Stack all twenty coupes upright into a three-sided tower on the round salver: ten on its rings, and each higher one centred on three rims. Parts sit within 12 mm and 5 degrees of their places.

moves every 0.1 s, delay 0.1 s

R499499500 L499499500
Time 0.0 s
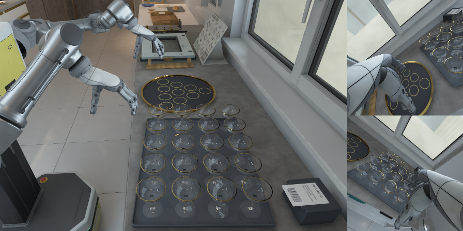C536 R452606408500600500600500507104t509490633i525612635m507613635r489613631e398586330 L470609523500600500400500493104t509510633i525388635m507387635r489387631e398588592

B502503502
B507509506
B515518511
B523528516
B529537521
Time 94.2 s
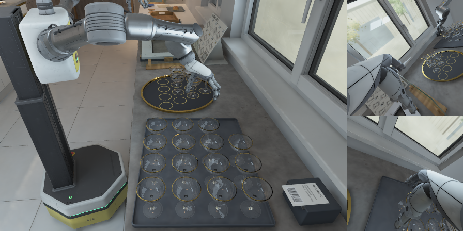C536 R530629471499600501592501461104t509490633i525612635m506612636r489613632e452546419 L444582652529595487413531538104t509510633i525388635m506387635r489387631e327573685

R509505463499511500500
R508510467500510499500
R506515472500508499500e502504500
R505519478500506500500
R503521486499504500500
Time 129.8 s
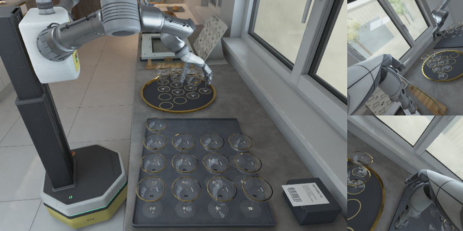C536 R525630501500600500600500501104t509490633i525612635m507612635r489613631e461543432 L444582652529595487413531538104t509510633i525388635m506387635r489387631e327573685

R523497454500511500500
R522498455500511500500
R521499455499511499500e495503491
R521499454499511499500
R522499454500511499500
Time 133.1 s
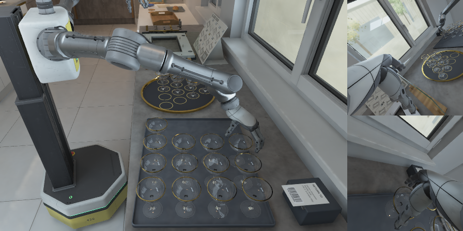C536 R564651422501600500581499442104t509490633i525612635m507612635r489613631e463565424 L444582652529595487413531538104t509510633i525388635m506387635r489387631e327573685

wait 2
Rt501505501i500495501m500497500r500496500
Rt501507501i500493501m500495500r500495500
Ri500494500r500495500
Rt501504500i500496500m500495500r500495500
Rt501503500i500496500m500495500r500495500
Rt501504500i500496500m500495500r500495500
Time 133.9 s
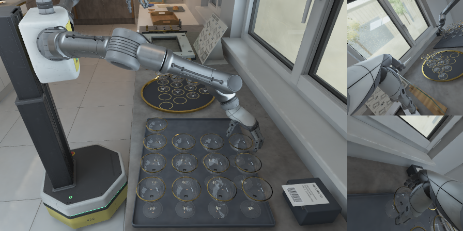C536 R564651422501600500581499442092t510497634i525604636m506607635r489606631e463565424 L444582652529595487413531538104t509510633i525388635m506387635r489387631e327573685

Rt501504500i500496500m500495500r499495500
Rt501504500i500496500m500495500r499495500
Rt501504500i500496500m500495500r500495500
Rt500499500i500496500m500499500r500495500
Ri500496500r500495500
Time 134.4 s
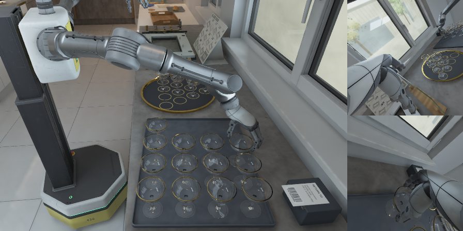C536 R564651422501600500581499442080t511502634i525597636m506600635r488598631e463565424 L444582652529595487413531538104t509510633i525388635m506387635r489387631e327573685

Ri500496500m500501500r500500501
Ri500496500r500501500
Ri500496500
Rt500503500i500500499m500499500
Rt500508501i500498500m500498500r500499500
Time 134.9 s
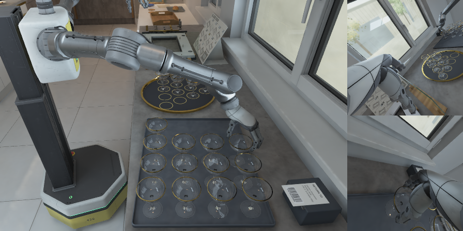C536 R564651422501600500581499442080t510500634i525592636m506600635r488597631e463565424 L444582652529595487413531538104t509510633i525388635m506387635r489387631e327573685

Rt500512501i500496500m500496500r500498500
Rt500511501i500493501
Rt500511500i499492500m500496500r500497500
Rt500510500
Rt500511500
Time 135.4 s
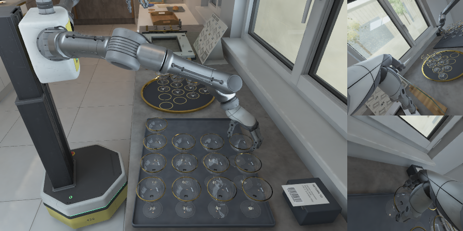C536 R564651422501600500581499442076t511503634i525592636m506599636r488597631e463565424 L444582652529595487413531538104t509510633i525388635m506387635r489387631e327573685

Rt500511501
Rt500511501i500494500
Rt500511501
R499497501t500511501
R499494501t500511501
R499490501t500511500
R498486501t500512500
R497481502t499511500
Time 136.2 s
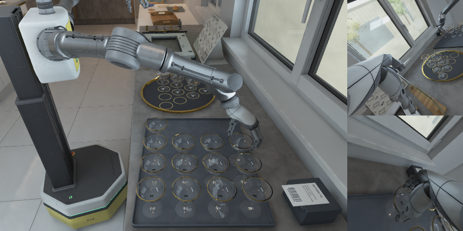C536 R564649423501600500581499442076t511502634i525592636m506598636r488596631e463564424 L444582652529595487413531538104t509510633i525388635m506387635r489387631e327573685

R497476502t499511501
R494475508t499511501
R488476517t499511501
R481481526500500501500t499511500i499494500
R477486533t499511500
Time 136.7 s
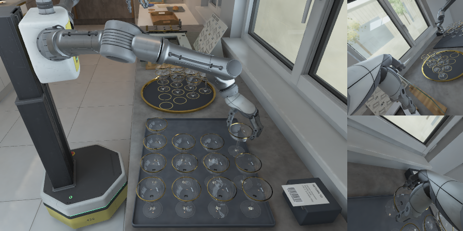C536 R562639426501600500581499442076t511502634i525592636m506598636r488596631e460558422 L444582652529595488413531538104t509510633i525388635m506387635r489387631e327573685

R474492538t499511500
R472495540500499501500t499511501e496485503
R470497540t499511501
R469499541t499511501
R468500542t499511500
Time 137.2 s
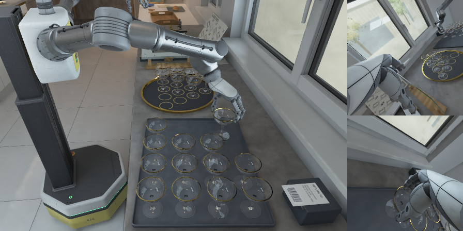C536 R549635445501600500582499443076t511502634i525592636m506598636r488596631e456549421 L444582652528595487413531538104t509510633i525388635m506387635r489387631e327573685

R468500542500499501500t499511500
R468500543t499511500e506491512
R468501544t499511500r501497500
R468501544t499511500
R469501544500499501500t499511501
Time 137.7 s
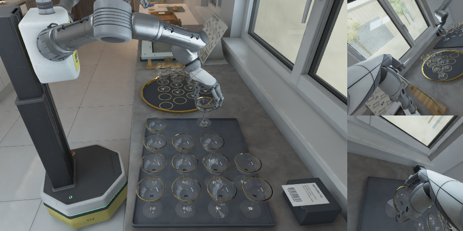C536 R533635467501600500582499443076t511503634i525592636m506598636r488596631e457545425 L444582652529595488413531538104t509510633i525388635m506387635r489387631e327573685

R469499542t498511501e512492522
R468498541t498511501
R468497540t499511500
R468498539500499501500t498511500
R469499539t498511500e513493530
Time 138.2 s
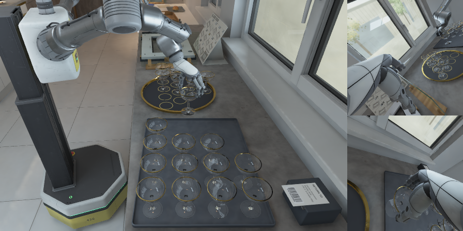C536 R517635489501600500583499444076t511503634i525592636m506598636r489596631e462541435 L444582652529595487413531538104t509510633i525388635m506387635r489387631e327573685

R470498540t498511500
R471498541t498511500
R471498539500499501500t498511500
R472498536t498511501
R473498534501499501500t498511501e509496535
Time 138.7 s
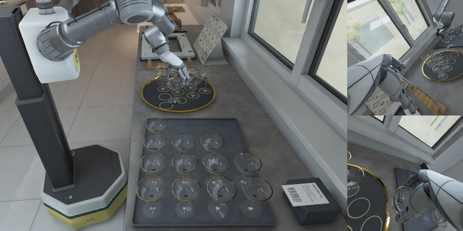C536 R502634510501600500584499445076t511503634i525592636m506598636r489596631e469538452 L444582652529595487413531538104t509510633i525388635m506387635r489387631e327573685

R475498533t498511501
R476499531t498511500
R480501528t498511500
R485504525500499501500t498511500
R490507523t498511500
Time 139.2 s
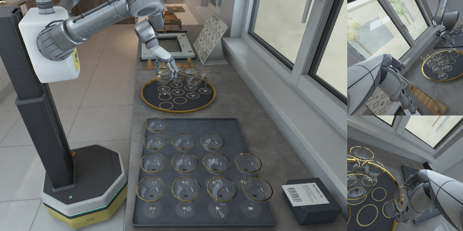C536 R490634528500600500584500446076t511503634i525592636m506598636r489596631e473537470 L444582652529595487413531538104t509510633i525388635m506387635r489387631e327573685

R494510522t498511500
R497511520t498511500
R499511518t498511500
R502510514t498511501m501497500e502508519
R504509511t498511501
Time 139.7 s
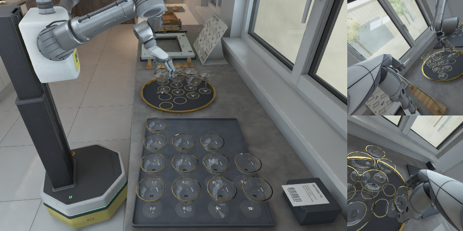C536 R487639539499600500584500446076t511503634i525592636m506598636r489596631e476541483 L444582652529595487413531538104t509510633i525388635m506387635r489387631e327573685

R503508509t498511500
R503506506t498511500r500498500
R502505504t498511500
R501503502t498511500
Rt498511500
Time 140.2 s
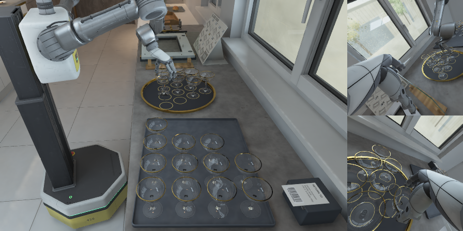C536 R489644545499600500584500446076t511503634i525592636m507598636r489596631e477544488 L444582652529595487413531538104t509510633i525388635m506387635r489387631e327573685

Rt498511500
R499499499t498510501
Rt498510501
Rt498511500
Rt498511500
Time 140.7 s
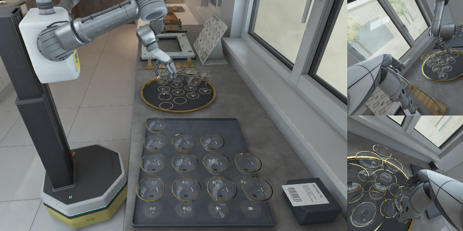C536 R489644545499600500584500446076t511503634i525592636m507598636r489596631e477545489 L444582652529595487413531538104t509510633i525388635m506387635r489387631e327573685

Rt498511500
R500499498t498511500
R500499497t498511500
Rt498511500
Rt498511501
Rt498510501
R499500499t498511500
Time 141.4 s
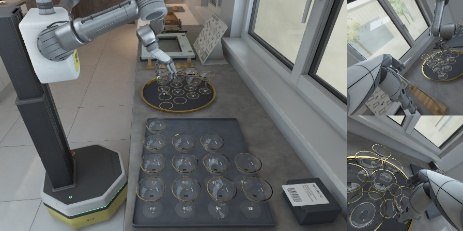C536 R489644545499600500584500446076t511503634i525592636m507598636r489596631e477545488 L444582652529595487413531538104t509510633i525388635m506387635r489387631e327573685

R499501500t498511500
R499502501500499500500t498511500
R499503501t498511500
R499504501t498511500
R499505501t498511500
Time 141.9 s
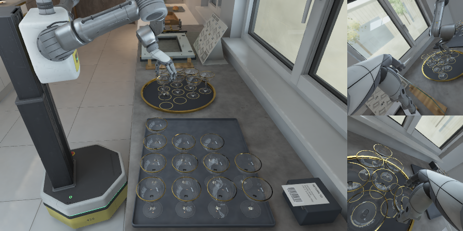C536 R489646545499600500585500447076t511503634i525592636m507598636r489596631e477545489 L444582652529595487413531538104t509510633i525388635m506387635r489387631e327573685

R499505501t498510501
R499505500t498510501
R500505500t498511500
R500504499t498511500
R499503499t498511500
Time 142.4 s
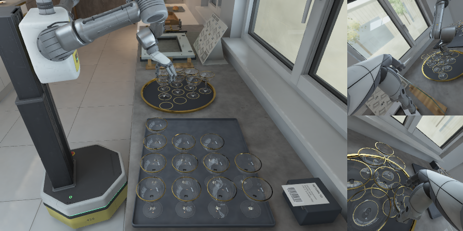C536 R489649546499600500585500447076t511503634i525592636m507598636r489596631e478548491 L444582652529595487413531538104t509510633i525388635m506387635r489387631e327573685

Rt498511500
R499501499t498511500
R499501499t498511500m500497499
R499501499t498510501
Rt498510501
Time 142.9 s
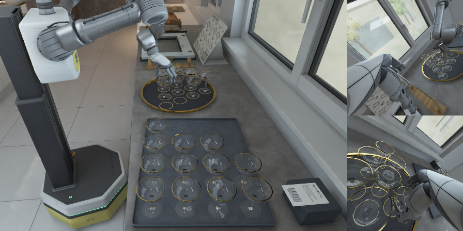C536 R489650546499600500585500447076t511503634i525592636m507598635r489596631e478549492 L444582652529595487413531538104t509510633i525388635m506387635r489387631e327573685

R499501499t498511500
R499499499t498511500
Rt498511500
Rt498510500m500497500r500497500
Rt498510500
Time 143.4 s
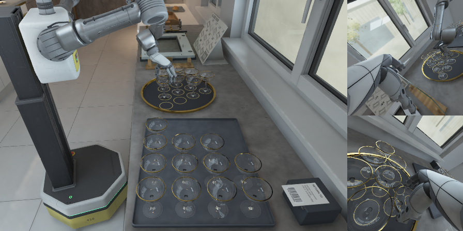C536 R489650546499600500585500447076t511503634i525591636m507598635r489596631e478549492 L444582652529595487413531538104t509510633i525388635m506387635r489387631e327573685

Rt498510500
Rt498511500
Rt499506500i500497500m500498500r500498500
Rt500501500i500499500m500499500r500499500
Rt500499500i500501500m500501500r500501500
hold
Rt500500501i500501500m500502500r500502500
Rt500499500i500502500
Rt499496500i500505500m500504500r500504500
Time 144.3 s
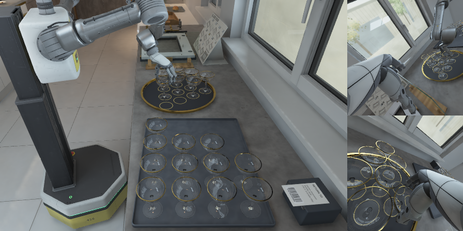C536 R489650546499600500585500447079t510501634i525593636m507600635r489597631e478549492 L444582652529595487413531538104t509510633i525388635m506387635r489387631e327573685

Rt499493500i500511500m500507500r500509500
Rt499492500i500513500m500509500r500510500
Rt499494499i500512499m500509500r500509500
Rr500507500
Ri500504499
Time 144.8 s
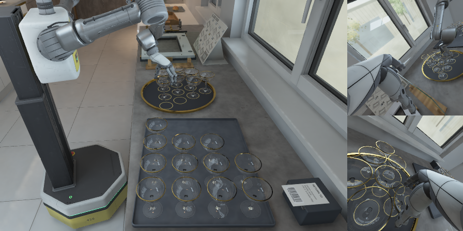C536 R489650546499600500585500447102t509491633i525609636m507610635r489609631e478549492 L444582652529595487413531538104t509510633i525388635m506387635r489387631e327573685

hold
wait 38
R500498498
R500497498
R499494498
R498491499500500499500
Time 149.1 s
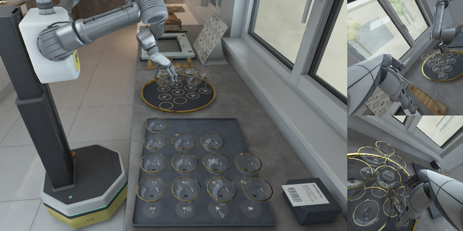C536 R489650546499600500585500447104t509490633i525612635m507613635r489613631e478548491 L444582652529595487413531538104t509510633i525388635m506387635r489387631e327573685

R499489499
R499487499
R500485498
R500484498
R499486498
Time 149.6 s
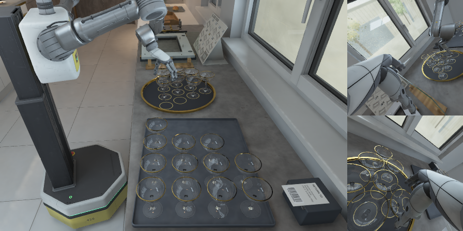C536 R489643546500600500585500447104t509490633i525612635m507613635r489613631e477545490 L444582652529595487413531538104t509510633i525388635m506387635r489387631e327573685

R499488499
R500492499
R501495499
R500498498
hold
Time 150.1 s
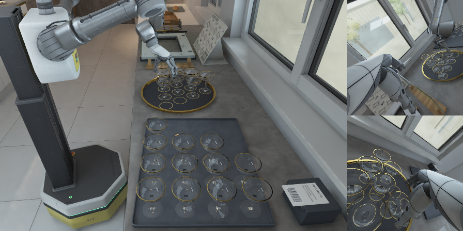C536 R489639546500600500585500447104t509490633i525612635m507613635r489613631e476542488 L444582652529595487413531538104t509510633i525388635m506387635r489387631e327573685

hold
hold
R499498496
R499497493500499500500
R498495486500498500500
R497493480501497500500
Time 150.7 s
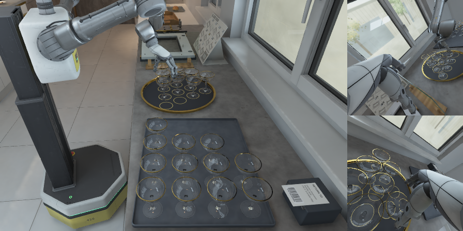C536 R489638544500600500585500448104t509490633i525612635m507613635r489613631e476541487 L444582652529595487413531538104t509510633i525388635m506387635r489387631e327573685

R497491472501496500500
R496490465500496500500
R497488459499495500500
R498488454499494500500e487488451
R498489448500493500500
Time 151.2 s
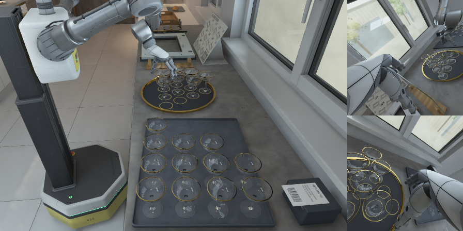C536 R488634528500600500589500455104t509490633i525612635m507613635r489613631e473537470 L444582652529595487413531538104t509510633i525388635m506387635r489387631e327573685

R496490445500493500500
R495493446500493500500
R496496448500493500500
R495498449499493500500e466505441
R495498448499493500500
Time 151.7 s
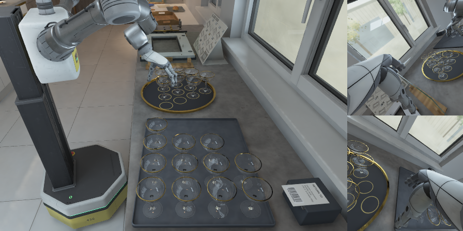C536 R486630501501600501595500467104t509490633i525612635m507613635r489613631e460535437 L444582652529595487413531538104t509510633i525388635m506387635r489387631e327573685

R495498447500493500500
R496497447500493500500
R495498449500494500500
R495498452499494500500
R496499454499494500500
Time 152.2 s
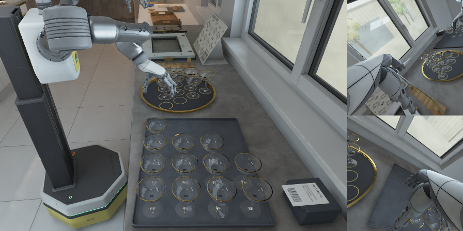C536 R484629474500600501598500480104t509490633i525612635m507613635r489613631e433545405 L444582652529595487413531538104t509510633i525388635m506387635r489387631e328573685

R497500456500494500500
R496505459500495500500
R495509462500495500500e455527483
R497515469500496500500
R499519476500497500500
